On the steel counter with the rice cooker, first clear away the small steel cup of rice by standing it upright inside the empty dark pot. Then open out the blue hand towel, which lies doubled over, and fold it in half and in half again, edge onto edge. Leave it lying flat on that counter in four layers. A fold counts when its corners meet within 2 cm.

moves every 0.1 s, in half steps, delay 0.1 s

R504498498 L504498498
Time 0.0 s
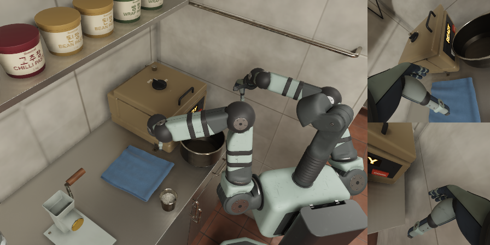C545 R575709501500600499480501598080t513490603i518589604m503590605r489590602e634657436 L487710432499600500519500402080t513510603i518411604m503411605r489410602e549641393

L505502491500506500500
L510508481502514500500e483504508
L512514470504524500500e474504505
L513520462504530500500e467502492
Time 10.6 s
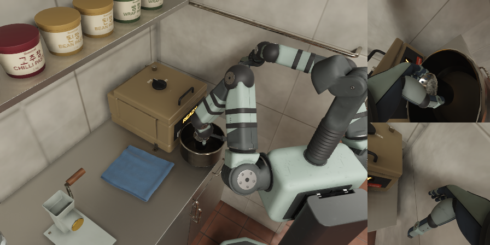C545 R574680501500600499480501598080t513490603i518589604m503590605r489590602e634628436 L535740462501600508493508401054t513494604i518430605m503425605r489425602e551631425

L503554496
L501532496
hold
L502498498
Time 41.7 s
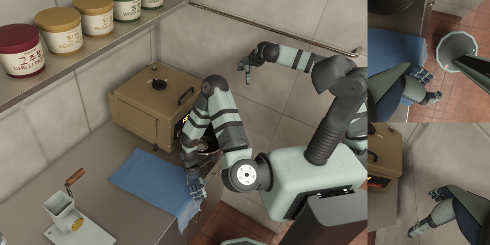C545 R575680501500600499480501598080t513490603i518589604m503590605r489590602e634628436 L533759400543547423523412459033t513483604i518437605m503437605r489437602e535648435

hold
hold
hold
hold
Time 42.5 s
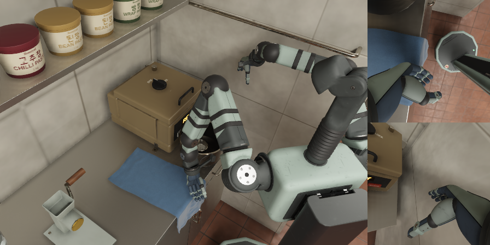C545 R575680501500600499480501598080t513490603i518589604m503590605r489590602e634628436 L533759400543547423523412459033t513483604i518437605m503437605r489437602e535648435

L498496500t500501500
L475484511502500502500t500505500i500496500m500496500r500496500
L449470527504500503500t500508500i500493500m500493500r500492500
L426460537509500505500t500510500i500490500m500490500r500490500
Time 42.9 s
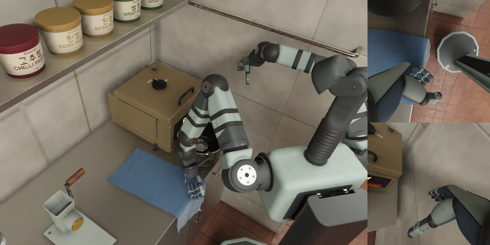C545 R575680501500600499480501598080t513490603i518589604m503590605r489590602e634628436 L529757402543548424524412458037t513486604i518436605m503436605r489435602e535646434

L417458543513498508500t500511500i500489500m500489500r500489500
L411466545520496514500t500512500i500489500m500488500r500489500
L413478543526494517500t500512500i500489500m500488500r500489500
L420490538529492519500t500512499i500489500m500489500r500490499
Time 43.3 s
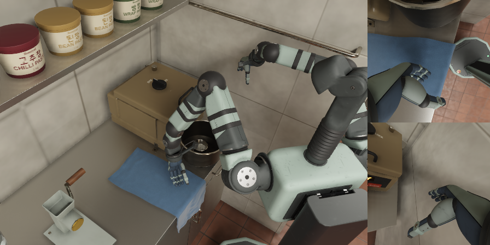C545 R575680501500600499480501598080t513490603i518589604m503590605r489590602e634628436 L511750411540560431531420448064t513499605i518422605m503422605r489422603e531639427

L428496535529492521500t500510499i500491499m500490500r501492499
L432500533531492522500i500495499r500493500
L434500532531492522500r500496500
L435502532531492520500
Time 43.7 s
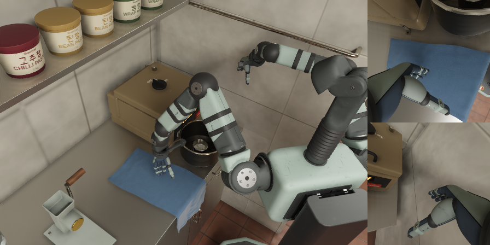C545 R575680501500600499480501598080t513490603i518589604m503590605r489590602e635628436 L495750420533579449545439435080t513510603i518413605m503411606r489411602e524637422

L437506532531492522500
L441512528529492523500
L447518525529492523500
L454524522529492523500
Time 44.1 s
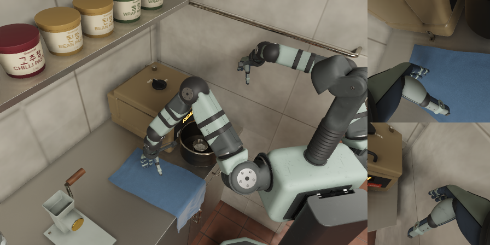C545 R575680501500600499480501598080t513490603i518589604m503590605r489590602e635628436 L480753428522593470557462427080t513511603i518413605m503410606r489410602e517638417

L458528519529492525500
L462532517527492525500e466542502
L466532514525490523500
L473528513523492519500
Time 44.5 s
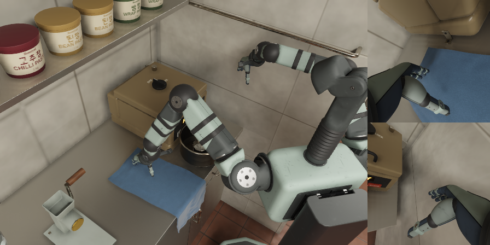C545 R575680501500600499480501598080t513490603i518589604m503590605r489590602e635628436 L471760433507599491565488425080t513511603i518413605m503410606r489410602e509645416

L481522508518494514500
L490512503509496509500
hold
hold
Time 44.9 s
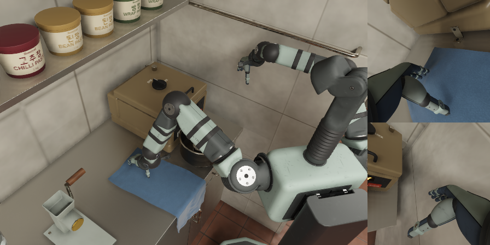C545 R574680501500600499480501598080t513490603i518589604m503590605r489590602e635628436 L466764435498600501569502427080t513511603i518413605m503410606r489410602e504651416

hold
hold
hold
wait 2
L502502498
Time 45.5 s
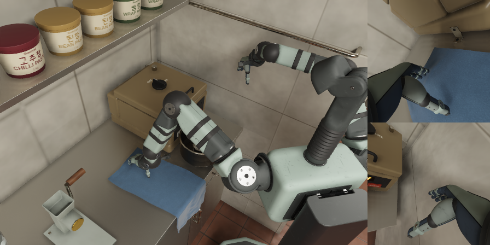C545 R575680501500600499480501598080t513490603i518589604m503590605r489590602e635628436 L466764435498600501569502427080t513511603i518413605m503410606r489410602e504651416

L502506498
L502508500
L502508500
L502508498
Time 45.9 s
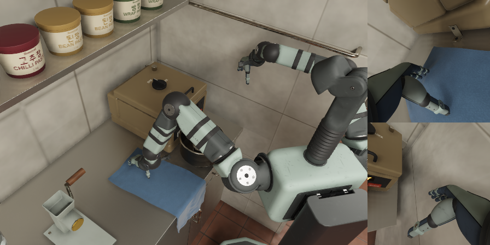C545 R575680501500600499480501598080t513490603i518589604m503590605r489590602e635628436 L466765435498600501569502427080t513511603i518413605m503410606r489410602e504653416

L502508498
L502508498
L502508498
L502508498
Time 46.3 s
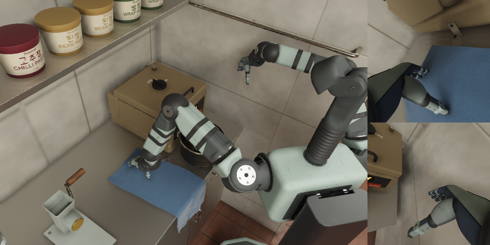C545 R575680501500600499480501598080t513490603i518589604m503590605r489590602e635628436 L466767435498600501569502427080t513511603i518413605m503410606r489410602e503654416

L502496498i500498499
hold
Lt500499500
hold
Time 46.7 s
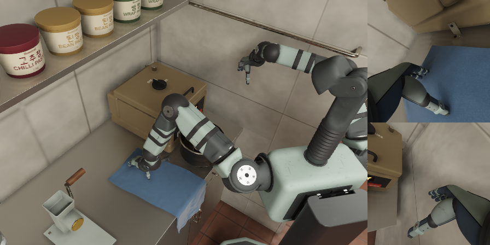C545 R575680501500600499480501598080t513490603i518589604m503590605r489590602e635628436 L466767435498600501569502427080t513511603i518413605m503410605r489410602e503655416

L504498498
Lm500501500
hold
Li500497499
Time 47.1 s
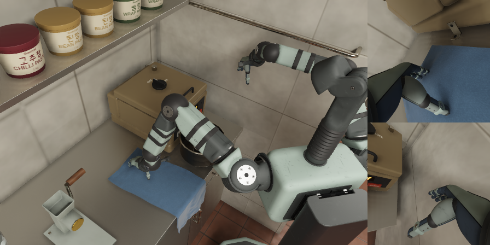C545 R575680501500600499480501598080t513490603i518589604m503590605r489590602e635628436 L466767435498600501569502427080t513511603i518414605m503410605r489410602e503655416

hold
Lm501500500
hold
L496498500
L477500507t500499500
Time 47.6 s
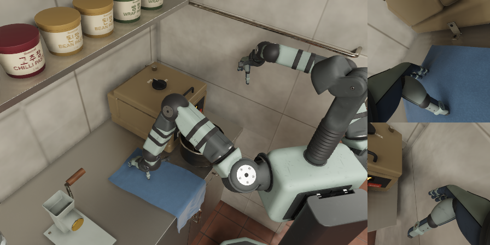C545 R575680501500600499480501598080t513490603i518589604m503590605r489590602e635628436 L466767435498600501569502427080t513511603i518412605m504410605r489410602e503655417

L457500513t500498500
L450500516
L447500515t500498500
L449500514t500497500m499500499
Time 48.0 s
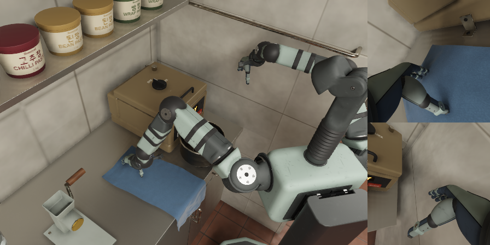C545 R575680501500600499480501598080t513490603i518589604m503590605r489590602e635628436 L457768439498600501569502427080t513509603i518412605m504411605r489410602e501657416

L449500514
L450500516m499500500
L450500516
L450500516
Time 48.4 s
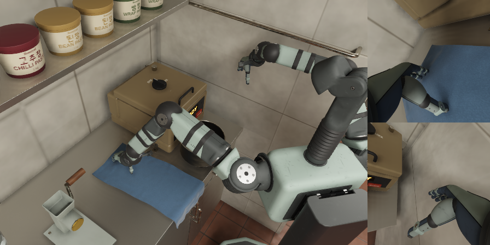C545 R575680501500600499480501598080t513490603i518589604m503590605r489590602e635628436 L446768442499600501569502427080t513507603i518412605m503411605r489410602e498661414

L449500514i500498499
L453500514
L461500511
L480500504
